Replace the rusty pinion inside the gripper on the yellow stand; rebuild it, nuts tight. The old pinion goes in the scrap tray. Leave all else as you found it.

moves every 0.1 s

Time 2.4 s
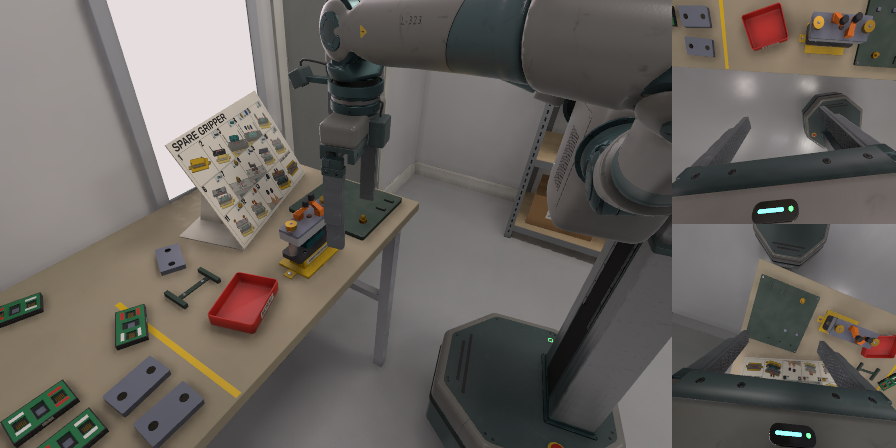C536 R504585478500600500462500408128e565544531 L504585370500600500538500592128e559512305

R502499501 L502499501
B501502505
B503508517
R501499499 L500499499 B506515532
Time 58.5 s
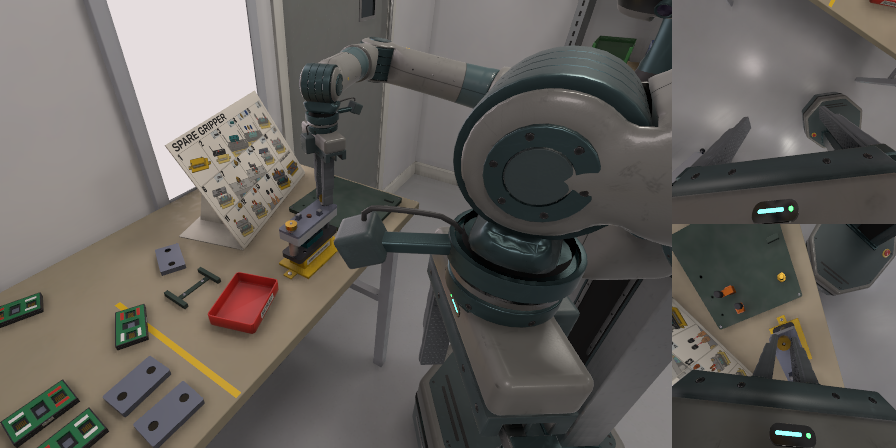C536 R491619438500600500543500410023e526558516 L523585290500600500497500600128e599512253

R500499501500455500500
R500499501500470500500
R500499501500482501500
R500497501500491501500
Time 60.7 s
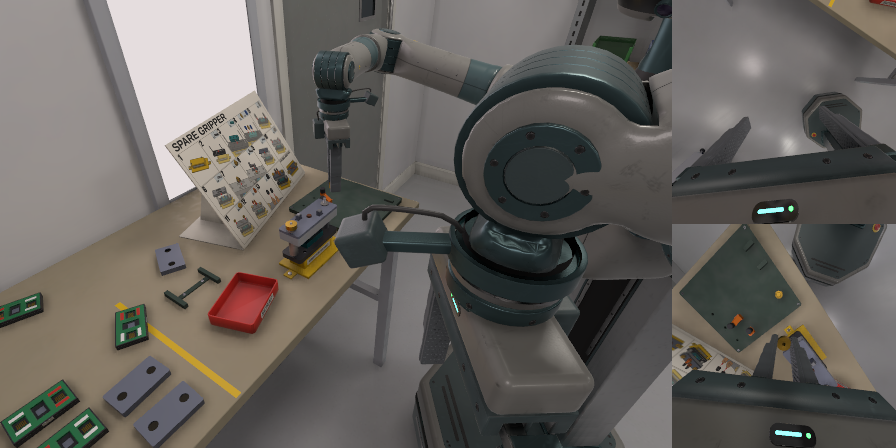C536 R498616448500600500508500400023e533554525 L523585290500600500497500600128e599512253

R511535515500566500500
R510537514500566500500
R510538513499566500500e508517512
R509538513499565500500e509516513
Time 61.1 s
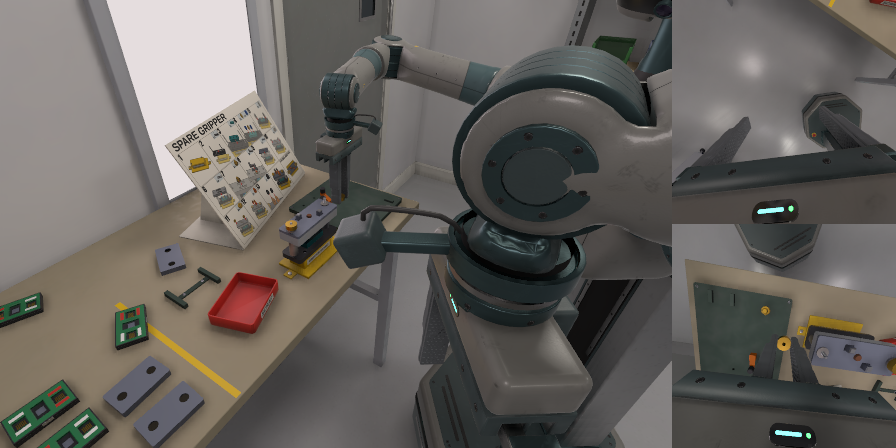C536 R501629453500600501437501422023e536560530 L522585290500600500497500600128e599512253

R508536511500565500500
R507534509500564500500
R505528506500556501500
R504522504500545501500
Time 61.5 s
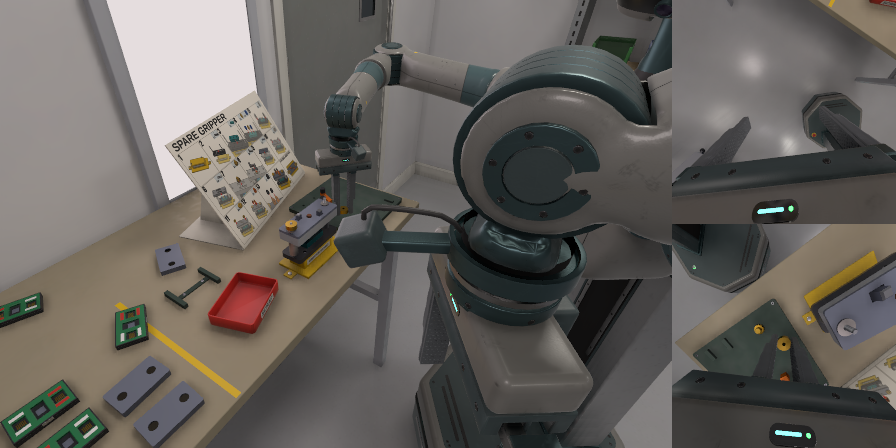C536 R503640456501600500402501483023e538565533 L522585290500600500497500600128e599512253

R503517502500528501500
R502514501500515500500
R501511500
R501508500
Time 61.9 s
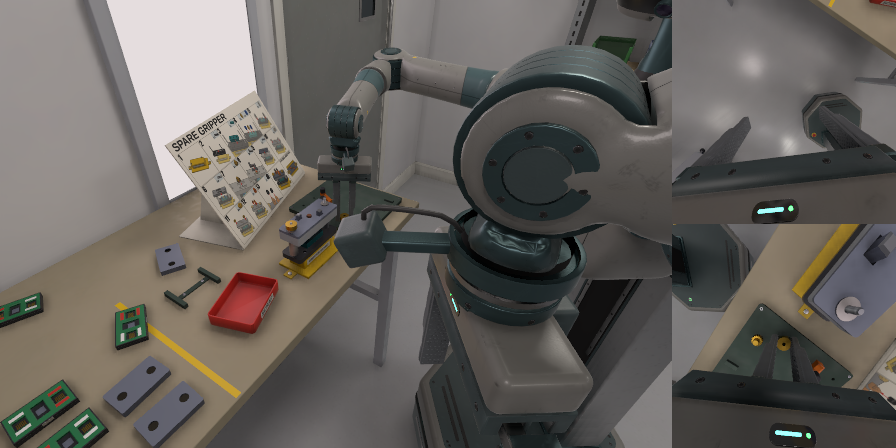C536 R503646456500600500400500508023e538568533 L522585290500600500497500600128e599512253

hold
R501502501
hold
hold
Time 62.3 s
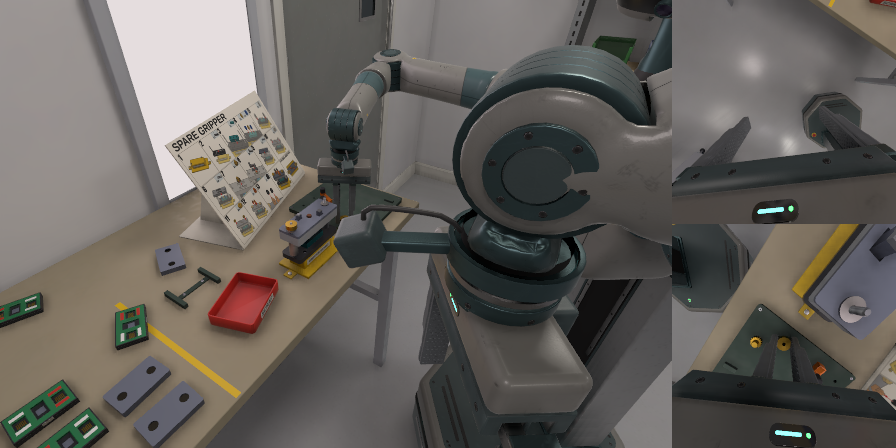C536 R503647456500600500400500508023e538569533 L522585290500600500497500600128e599512253

hold
R501500500500500500515
R501499500500500500513
hold
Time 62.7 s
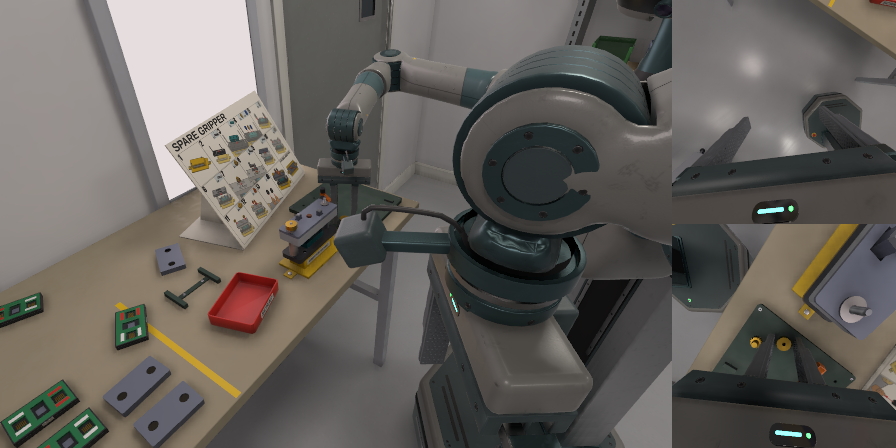C536 R503647456500600500400500508036e538569533 L522585290500600500497500600128e599512253

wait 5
R501499500
hold
hold
R501497500
R501493500e500494500
R501489500
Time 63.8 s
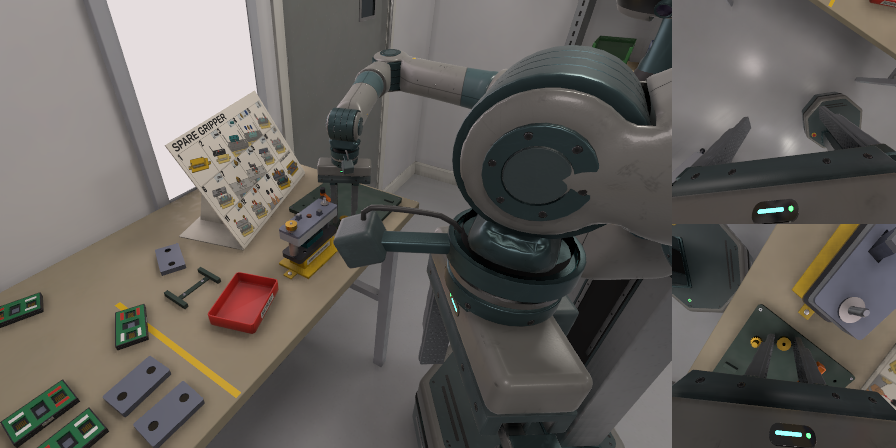C536 R503647456500600500400500508036e538568533 L522585290500600500497500600128e599512253

R501486500500501500500
R500478499500510500500
R498469497500522500500
R495456493500538500500
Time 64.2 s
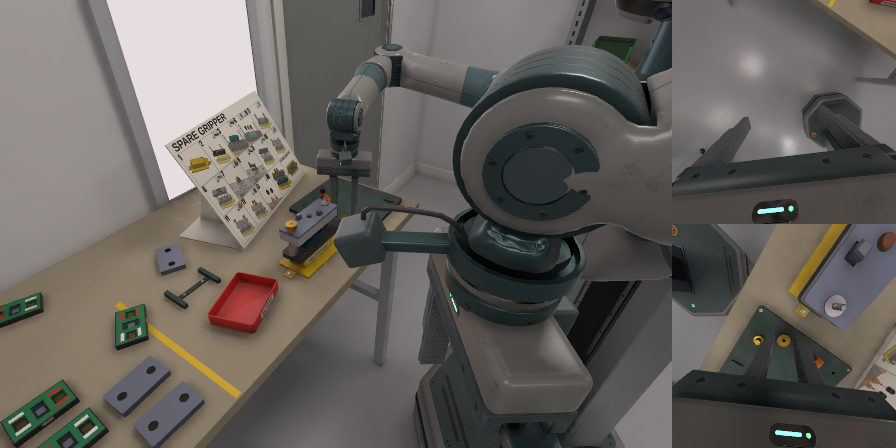C536 R503640456500600500402500518036e538565533 L522585290500600500497500600128e599512253

R492446488500550500500e492470487
R489439482500557500500e489464481
R486439478500560500500e487461476
R482445471500560500500e483464469
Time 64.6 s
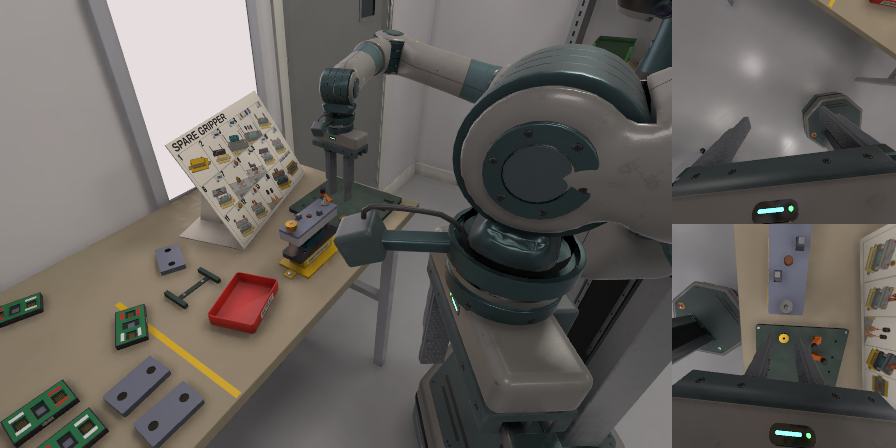C536 R499622451500600500429500570036e535554528 L523585290500600500497500600128e599512253

R477455465500561500500e479467461
R472471457501561500500
R467485450501561500500
R464494445500561501500
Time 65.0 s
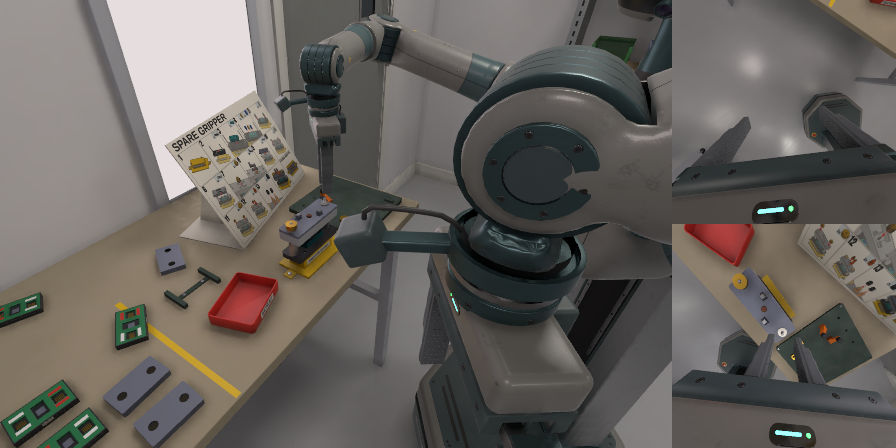C536 R491611437501600500490500600036e527544513 L523585290500600500497500600128e599512253

R463498444500561501500
R465500447500561501500
R469503452500560501500
R475507462500552502500e486495455
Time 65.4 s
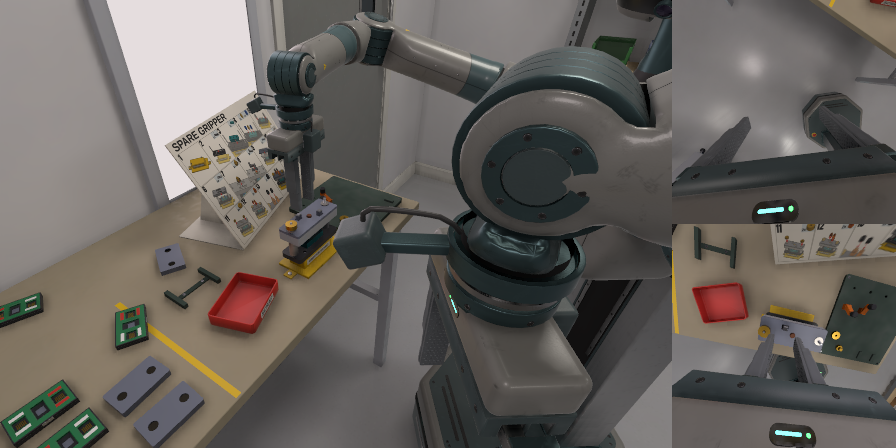C536 R478610419501600500557499582036e519542494 L522585290500600500497500600128e599512253

R483511474500542502500
R490509486500526501500
R496505495499514501500
hold
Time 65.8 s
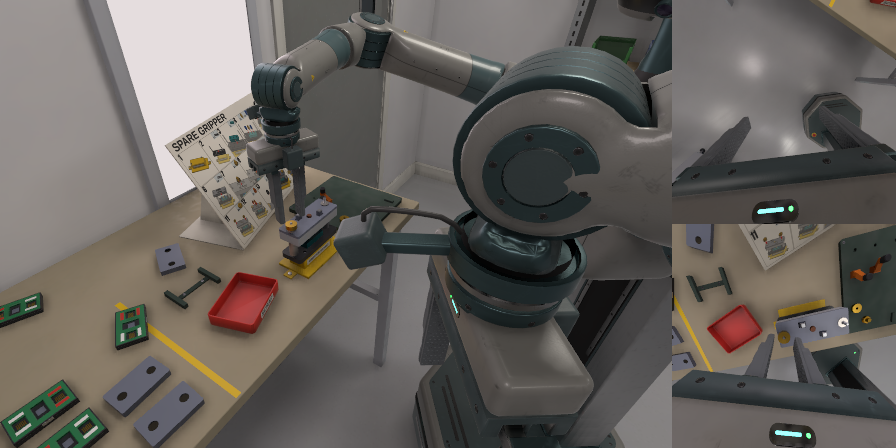C536 R474613412501600500583499556036e517541486 L522585290500600500497500600128e599512253

hold
hold
hold
R501506501500499500500
